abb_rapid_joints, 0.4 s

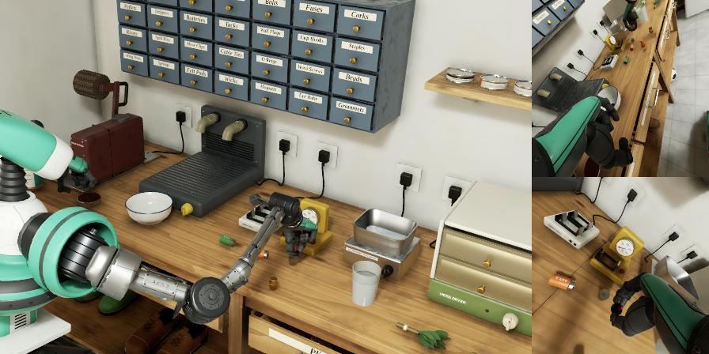R joints 53 50 -15 79 51 -79 1, 620 -440 76, -1 0 -100, 100 0 -1, 18, tips 15 29 124, 24 61 126, 7 63 126, -10 41 61, -22 40 55. L joints 110 84 -84 135 98 -64 7, 400 190 152, 0 0 -100, -71 71 0, 20, tips 17 -22 107, 17 -71 108, 6 -43 74, -10 -40 66, -21 -39 59. Torso joints 212. Camera -702 -1159 1018, 76 48 -43, 54 -84 3
T_ROB_R: MoveAbsJ [53.2,50.0,-15.1,79.3,51.5,-78.7,1.4], vmax, fine, tool0;
T_ROB_R: g_MoveTo 18.0;
T_ROB_R: Set_thumb [15.4,28.9,124.1];
T_ROB_R: Set_index [23.7,60.9,125.6];
T_ROB_R: Set_middle [6.6,62.8,125.6];
T_ROB_R: Set_ring [-9.7,40.8,61.0];
T_ROB_R: Set_little [-21.6,40.2,55.2];
T_ROB_L: MoveAbsJ [109.6,84.2,-84.0,134.8,97.5,-63.9,7.2], vmax, fine, tool0;
T_ROB_L: g_MoveTo 19.6;
T_ROB_L: Set_thumb [17.2,-22.4,106.8];
T_ROB_L: Set_index [17.0,-70.7,107.8];
T_ROB_L: Set_middle [6.4,-43.1,73.9];
T_ROB_L: Set_ring [-10.0,-40.1,66.3];
T_ROB_L: Set_little [-21.1,-39.0,59.4];
Set_torso [211.5];

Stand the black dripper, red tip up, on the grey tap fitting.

T_ROB_R: MoveAbsJ [57.6,44.9,-18.9,73.8,47.6,-76.6,1.4], vmax, fine, tool0;
T_ROB_R: g_MoveTo 3.3;
T_ROB_R: Set_thumb [15.9,33.6,123.1];
T_ROB_R: Set_index [23.2,58.9,124.9];
T_ROB_R: Set_middle [5.6,59.8,123.6];
T_ROB_R: Set_ring [-9.7,41.0,61.0];
T_ROB_R: Set_little [-21.3,40.2,55.1];
T_ROB_L: g_MoveTo 19.4;
T_ROB_L: Set_thumb [17.2,-22.3,106.8];
T_ROB_L: Set_index [17.2,-70.1,107.7];
T_ROB_L: Set_middle [6.5,-43.1,74.0];
T_ROB_L: Set_ring [-10.0,-40.8,65.8];
T_ROB_L: Set_little [-21.4,-39.5,59.0];
